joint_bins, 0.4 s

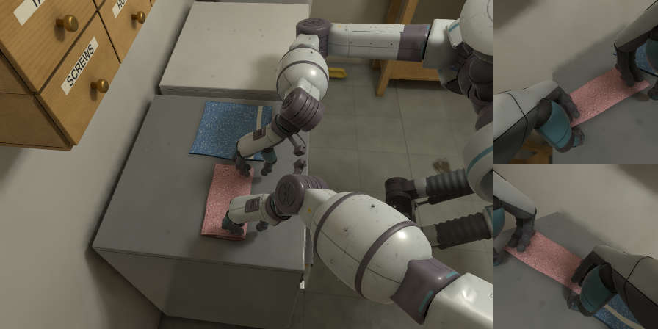R joints 116 19 -76 111 -132 98 -97, 702 134 38, 0 5 -100, 100 3 0, 30, tips 21 33 153, 30 83 155, 6 83 155. L joints -2 119 31 124 66 -48 71, 696 308 36, 0 -4 -100, -100 -4 0, 30, tips 21 -33 153, 30 -83 155, 6 -84 154. Torso joints 279. Camera 614 688 845, 12 -57 -81, -99 -13 -5

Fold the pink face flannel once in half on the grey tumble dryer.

147 138 141 135 153 138 123 119 128 117 128 128 139 128 128 139 128 163 114 125 124 167 110 87 123 128 140 128 128 117 128 128 118 128 129
